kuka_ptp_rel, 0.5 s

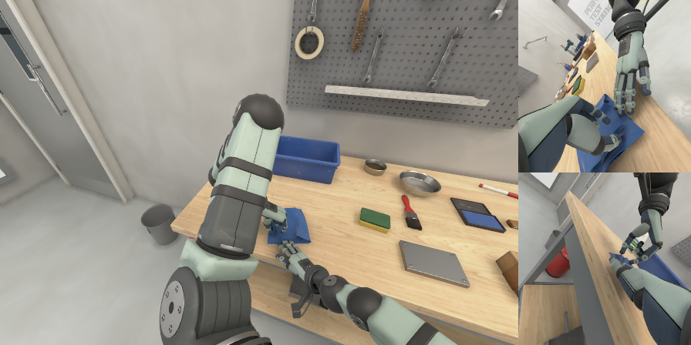R joints 91 -20 65 82 17 10 -73, 311 310 -28, -3 23 -97, 10 97 23, 25, tips 46 87 63, 23 121 81, 4 129 83, -15 122 81. L joints 140 30 -68 123 -69 -9 -83, 319 424 36, 7 -2 -100, -87 48 -7, 12, tips 13 -22 104, 13 -56 105, 5 -37 63, -8 -34 55. Torso joints 735. Camera 91 82 583, 35 72 -60, 90 -43 0

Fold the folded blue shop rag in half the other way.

R: GRIP(23.5)
R: SET_middle({middle_x 0.0, middle_y -1.9, middle_z 3.4})
R: SET_ring({ring_x 0.7, ring_y -1.0, ring_z 0.9})
L: PTP_REL {A1 -2.52, A2 3.15, A3 2.61, A4 -1.31, A5 0.97, A6 2.07, A7 -1.82}
L: GRIP(10.6)
L: SET_thumb({thumb_x -0.1, thumb_y -1.9, thumb_z 0.0})
L: SET_index({index_x -0.5, index_y 1.9, index_z -0.1})
L: SET_middle({middle_x 1.1, middle_y 0.0, middle_z -0.1})
